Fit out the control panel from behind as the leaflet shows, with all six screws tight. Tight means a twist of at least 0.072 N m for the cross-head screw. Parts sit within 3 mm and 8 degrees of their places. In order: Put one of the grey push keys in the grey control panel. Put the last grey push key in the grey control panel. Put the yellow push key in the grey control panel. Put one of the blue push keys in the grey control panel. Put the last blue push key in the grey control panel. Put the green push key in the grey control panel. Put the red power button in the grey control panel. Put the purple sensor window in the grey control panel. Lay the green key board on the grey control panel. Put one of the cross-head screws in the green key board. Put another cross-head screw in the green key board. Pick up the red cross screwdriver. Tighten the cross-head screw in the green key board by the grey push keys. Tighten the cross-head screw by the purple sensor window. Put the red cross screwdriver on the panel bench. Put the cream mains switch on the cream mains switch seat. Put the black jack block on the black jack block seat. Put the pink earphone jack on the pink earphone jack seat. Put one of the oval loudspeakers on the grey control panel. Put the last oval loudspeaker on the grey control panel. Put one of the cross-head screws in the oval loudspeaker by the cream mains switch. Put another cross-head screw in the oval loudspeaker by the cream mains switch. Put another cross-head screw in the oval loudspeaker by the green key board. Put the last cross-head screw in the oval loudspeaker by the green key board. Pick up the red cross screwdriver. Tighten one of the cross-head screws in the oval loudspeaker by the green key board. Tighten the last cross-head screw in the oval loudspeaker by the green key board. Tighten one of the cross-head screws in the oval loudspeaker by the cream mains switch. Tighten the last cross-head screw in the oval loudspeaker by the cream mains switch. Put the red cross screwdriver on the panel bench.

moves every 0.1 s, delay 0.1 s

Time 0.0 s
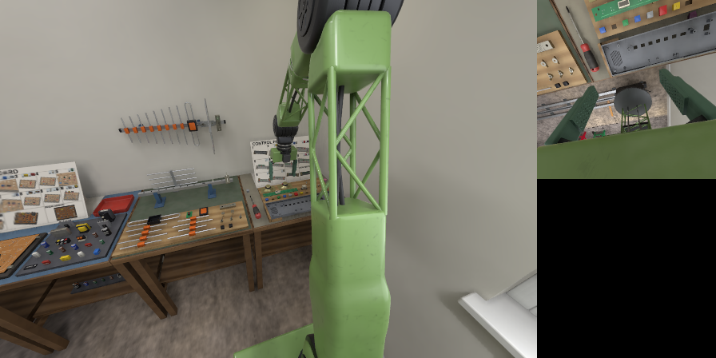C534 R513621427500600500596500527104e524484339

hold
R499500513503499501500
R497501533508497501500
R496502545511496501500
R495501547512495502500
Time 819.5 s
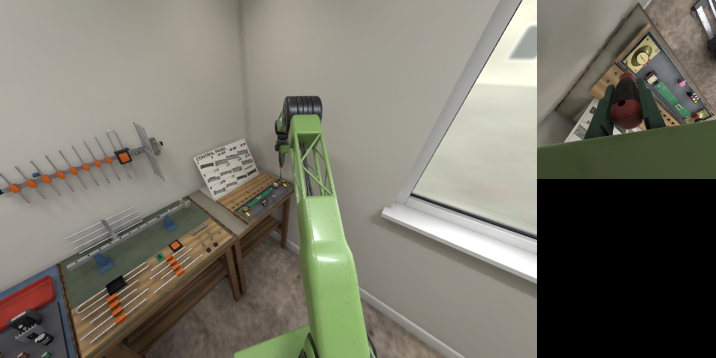C534 R519651515501600500531500405032e525542408

hold
hold
R500500500500491500500
R500500500500475500500
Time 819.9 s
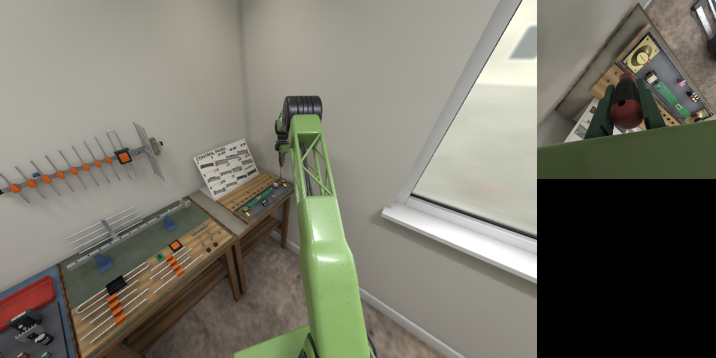C534 R519651515501600500537500407032e525542408

R500500499500464500500
R500500499500461500500
R501500500500461500500
R500500502499461500500
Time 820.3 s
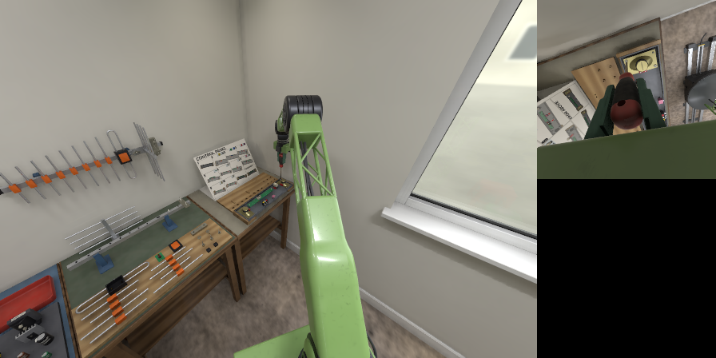C534 R520651515500600501582500442032e525542408

R500499502499461500500
R500500500500460500500
R500499498501460500500
R500499500500461500500
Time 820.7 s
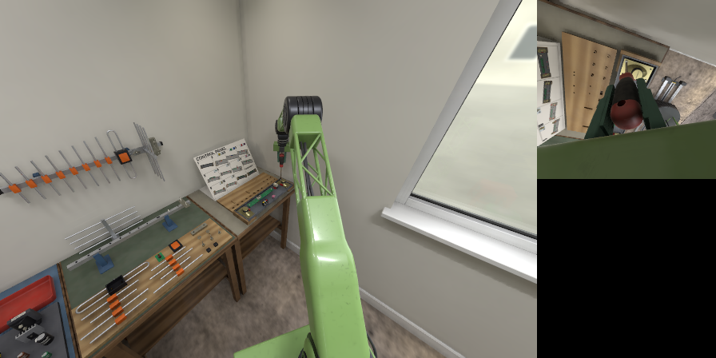C534 R520651515500600501600500500032e525542408

R500500500500461500500
R500501500500461500500
R500499500500461500500
R500500500500460500500
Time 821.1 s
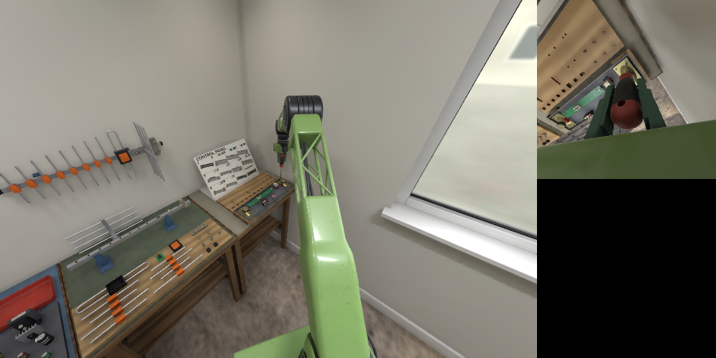C534 R519651515500600501582500557032e525542408

R500500500500460500500
R499499500500461499500
R499500500500461499500
R500500500500461500500
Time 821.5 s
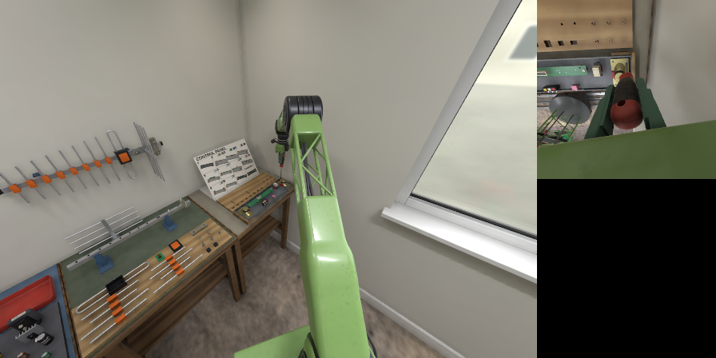C534 R519651515500600500534500594032e525542408

R500499500500461500500
R500500500500461500500
R500500499500460500500
R501500499500469500500
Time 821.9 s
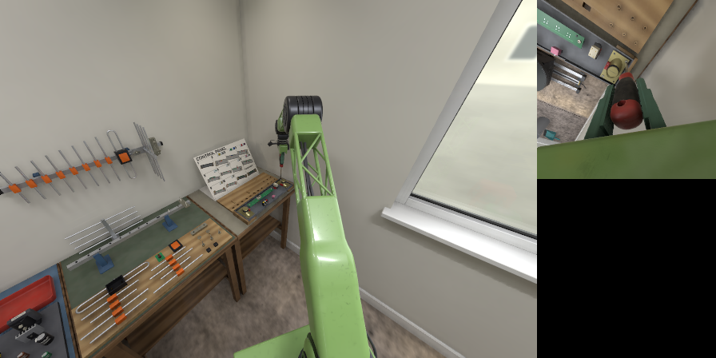C534 R519651515500600500474500597032e525542408

R500499500500486500500
hold
hold
R500500500
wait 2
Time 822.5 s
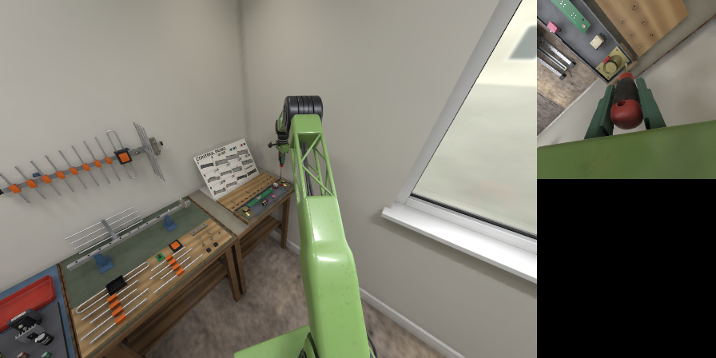C534 R519651515500600500463500593032e525542408

hold
hold
hold
hold
R499500500
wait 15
R500500500
R500501500
R501502500
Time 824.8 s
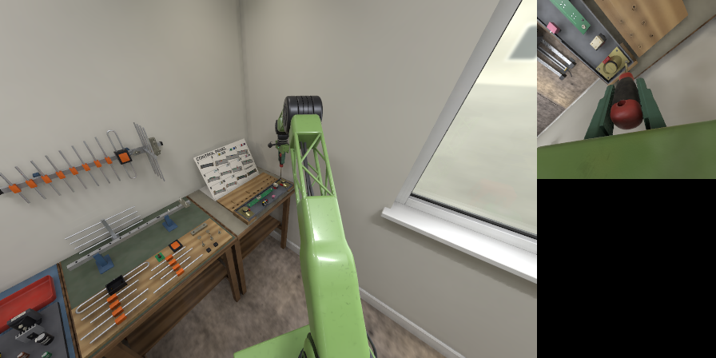C534 R519651515500600500463500593032e525542408

R501503500
R500503500
R499502500
R499502500
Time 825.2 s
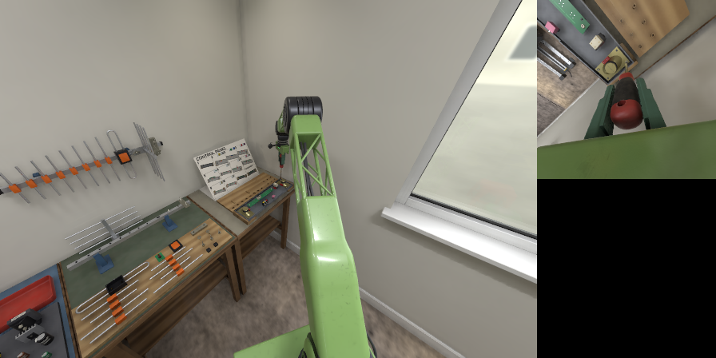C534 R519653515500600500463500593032e525543409

R500502500
R500502501
R500502501
hold
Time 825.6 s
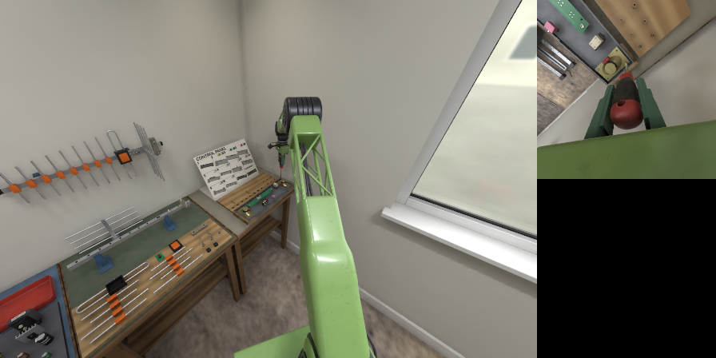C534 R519653515500600500462500593032e525544409

hold
R500500500500500500500
hold
hold
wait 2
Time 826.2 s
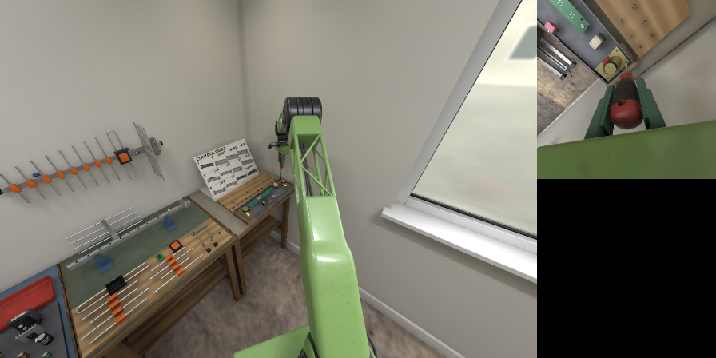C534 R519653515500600500463500593032e525544409

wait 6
R500501500
hold
R500502500
R500502500500502500500
R500502500500505500500
R500502500500507500500
R500502500500508500500
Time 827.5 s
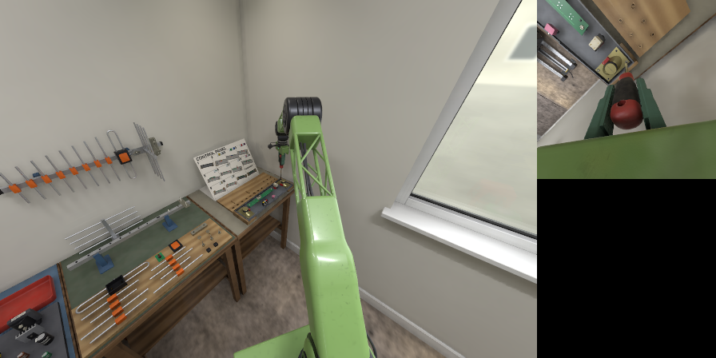C534 R519653515500600500466500594032e525544409

R500502500500508500500
R500502500500508500500
R500502500500508500500
R500502500500508500500
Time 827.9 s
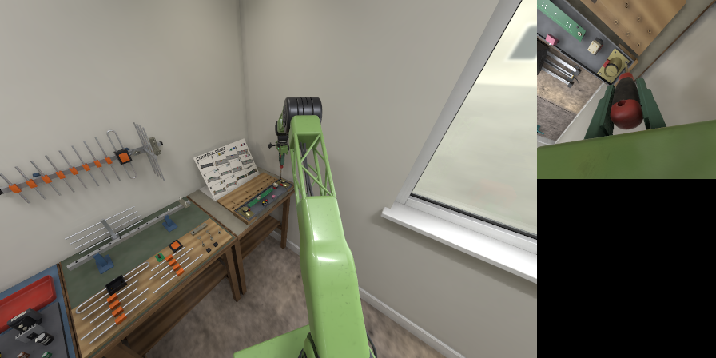C534 R519653515500600500479500598032e525543409

R500502500500508500500
R500501500500508500500
R500502500500508500500
R500502501499508500500
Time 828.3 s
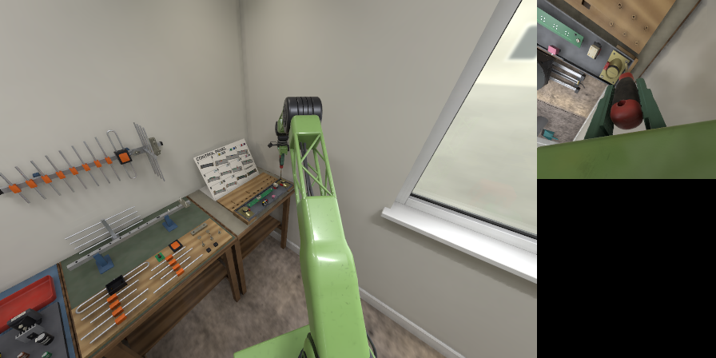C534 R519653515500600500491500600032e525543409

R500502501499508500500
R500501500500508500500
R500502499501508500500
R500502500500508500500
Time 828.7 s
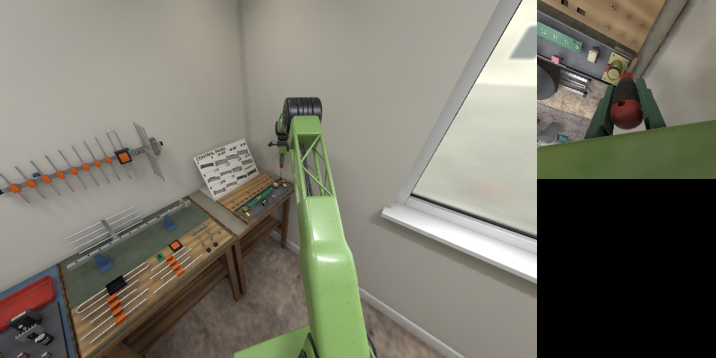C534 R519653515500600500504500600032e525543409

R500502501499508500500
R500502500500508500500
R500501500500507500500
R500502500500507500500
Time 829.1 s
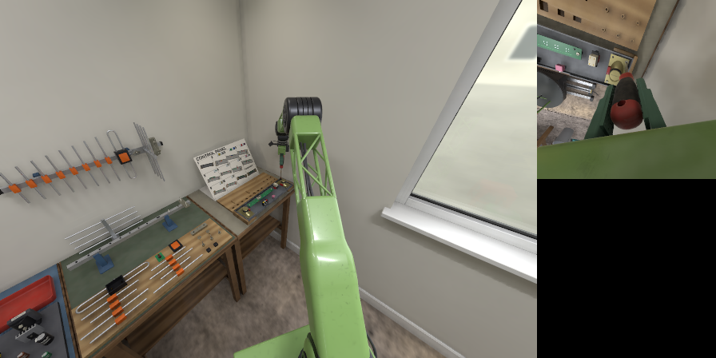C534 R519653515500600500516500599032e525543409

R500502501499508500500
R500502500500508500500
R500501500500508500500
R500501500500508500500
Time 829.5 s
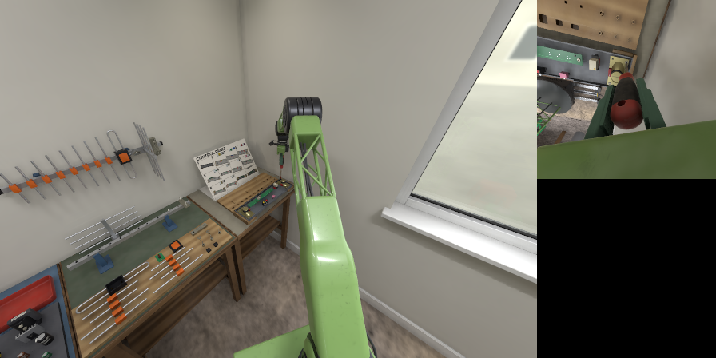C534 R519653515500600500527500596032e525543409

R500502500500508500500
R500502500500508500500
R500502500500508500500
R500501500500508500500
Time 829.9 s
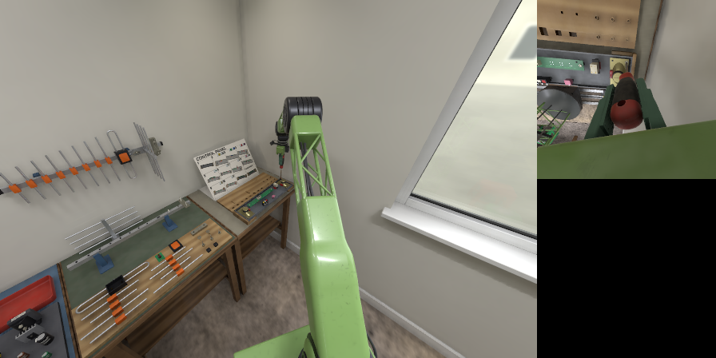C534 R519653515500600500539500592032e525543409

R500501500500508500500
R500502502499508500500
R500502501499508500500
R500501500500508500500
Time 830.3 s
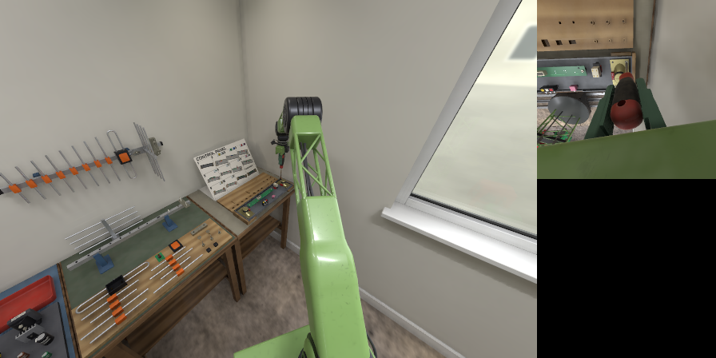C534 R519653515500600499550501587032e525544409

R500501499501508500500
R499502500500508499500
R500502500500508500500
R500501500500507500500
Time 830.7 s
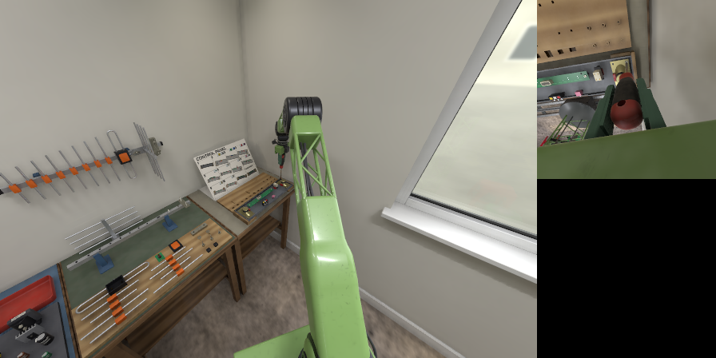C534 R519653515501600500560500580032e525543409

R500501500500507500500
R500501500500508500500
R500502500500508500500
R500501500500508500500
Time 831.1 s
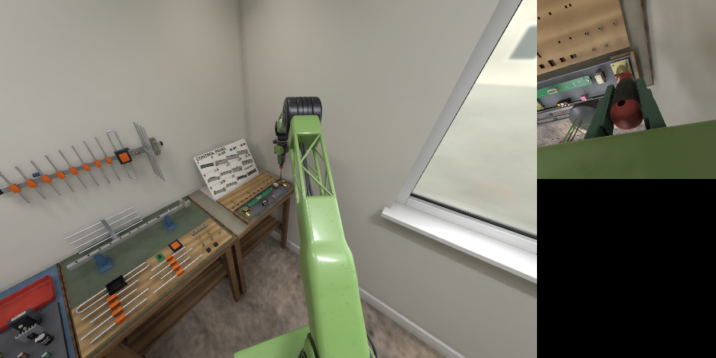C534 R519654515500600501569500572032e525543409

R500500500500497500500
hold
hold
hold
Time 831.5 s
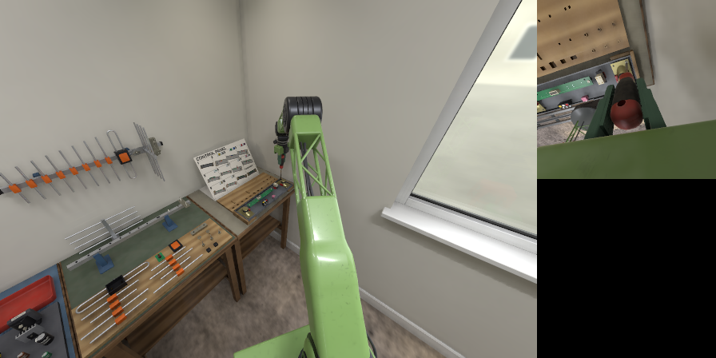C534 R519654515500600501569500573032e525543409

hold
hold
R500501500
hold
R500502500
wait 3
R500503500
hold
R500502500
hold
hold
R500503500
hold
R500504500
hold
R500504500500504500500
R500504500500511500500
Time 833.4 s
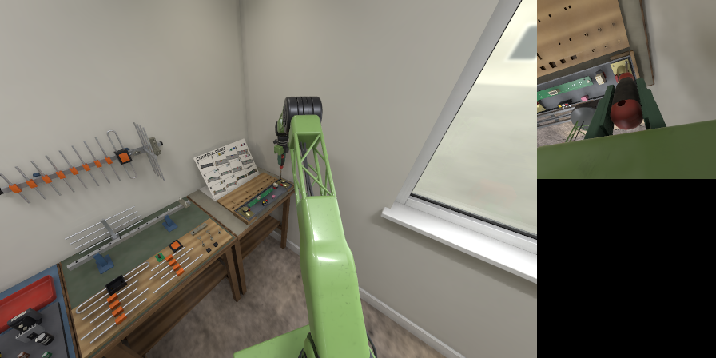C534 R519654515500600501570499571032e525543409

R500504500500515500500
R500504500500517500500
R500505500500518500500
R500504500500517500500
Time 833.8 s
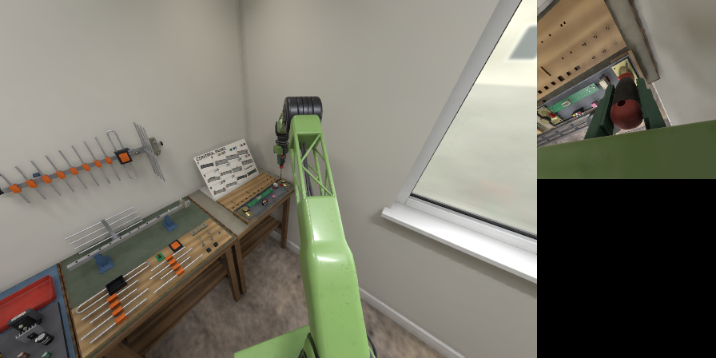C534 R519654515500600501586499551032e525543409

R500504501499517500500
R500504500500517500500
R500505500500517500500
R500504500500518500500
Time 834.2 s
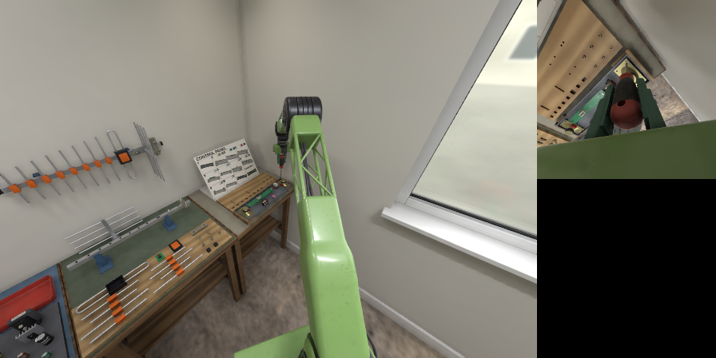C534 R519654515500600501596500528032e525543409

R500504501499518500500
R500504500500517500500
R500504500500517500500
R500505500500517500500
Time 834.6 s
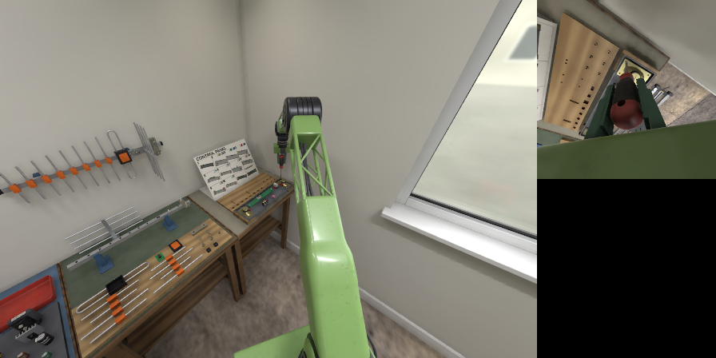C534 R519654515500600501600500501032e525543409

R500504500500517500500
R500504500500517500500
R500504500500517500500
R500505500500518500500
